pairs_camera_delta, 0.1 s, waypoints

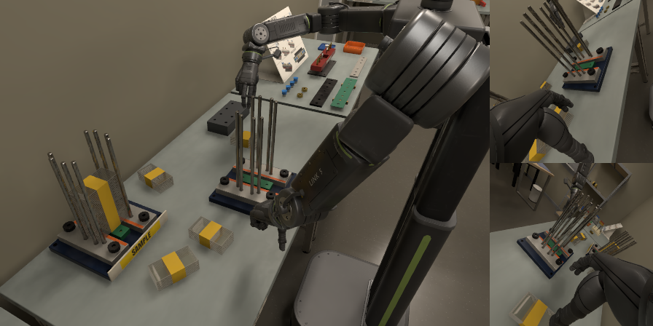R 18 -212 1099, -1 80 60, -29 58 -76, 76, tips 12 -5 104, 20 83 105, 5 83 105, -8 34 56, -18 33 50. L 59 156 746, -2 79 61, 50 53 -68, 76, tips 13 5 105, 20 -84 106, 5 -84 106, -8 -34 55, -18 -33 50. Base. Camera 691, 1 -79 -61

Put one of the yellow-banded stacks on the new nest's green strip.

R: position x=+0 y=+22 z=+43 rotation rx=+0.5 ry=+0.7 rz=+1.1 grip=-1 thumb thumb_x=+0 thumb_y=+1 thumb_z=+0 index index_x=+0 index_y=+0 index_z=+0 middle middle_x=+0 middle_y=-1 middle_z=+0 ring ring_x=+0 ring_y=+0 ring_z=-1 little little_x=+0 little_y=+0 little_z=+0 | L: position x=-2 y=-9 z=-6 rotation rx=+0.0 ry=+5.5 rz=+3.5 grip=-1 thumb thumb_x=+0 thumb_y=+0 thumb_z=+0 index index_x=+0 index_y=+0 index_z=+0 middle middle_x=+0 middle_y=+0 middle_z=+0 ring ring_x=+0 ring_y=+0 ring_z=-1 little little_x=+0 little_y=+0 little_z=+0 | base forward=+0 left=+0 turn_left=+0.0
